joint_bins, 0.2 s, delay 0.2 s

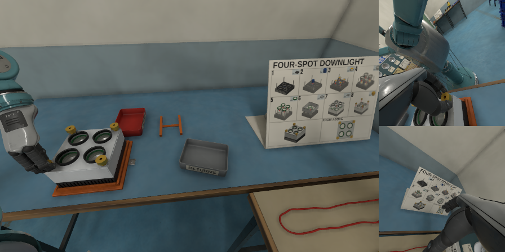R joints 134 41 -78 101 86 -98 59, 538 -180 332, 0 0 -100, 100 -1 0, 96, tips 15 -12 123, 21 106 124, 4 106 125. L joints 65 119 -59 115 137 -95 -118, 239 459 117, 0 0 -100, 43 90 0, 17, tips 17 -30 124, 21 -63 125, 4 -61 125. Torso joints 178. Base. Camera 201 39 437, 67 35 -66, 46 -89 0

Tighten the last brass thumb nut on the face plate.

128 128 128 128 128 128 128 255 128 128 128 128 128 128 128 128 128 127 120 134 130 119 115 114 6 128 124 126 128 130 127 128 129 128 128 128 128 128
